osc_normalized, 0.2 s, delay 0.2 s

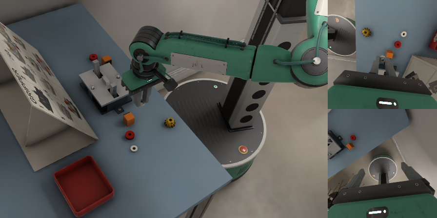R 494 -79 217, 0 0 -100, 0 -100 0, 110. L 506 344 101, 0 0 -100, 93 37 0, 18. Base. Camera 691 951 889, -24 -57 -79, -96 24 12

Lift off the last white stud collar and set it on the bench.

[0.000, 0.000, 0.000, 0.000, 0.000, 0.000, -1.00, -0.046, 0.154, -0.121, 0.000, 0.000, 0.000, 1.00, 0.000, 0.000, 0.000]
